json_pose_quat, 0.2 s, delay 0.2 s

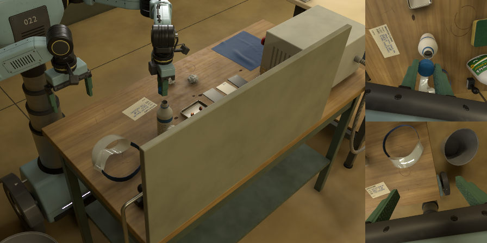R 487 -72 286, 0 0 -100, 0 -100 0, 110. L 555 227 215, -1 -2 -100, 93 -37 0, 28. Camera 1423 -476 1108, -54 49 -68, 66 75 2
{"right": {"position": [0.487, -0.072, 0.286], "rotation": [0.000, 1.000, 0.000, 0.000], "gripper": 0.110}, "left": {"position": [0.555, 0.227, 0.215], "rotation": [0.007, 0.827, 0.563, -0.009], "gripper": 0.028}}

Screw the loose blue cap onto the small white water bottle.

{"left": {"position": [0.556, 0.229, 0.215], "rotation": [0.006, 0.827, 0.563, -0.007], "gripper": 0.000}}
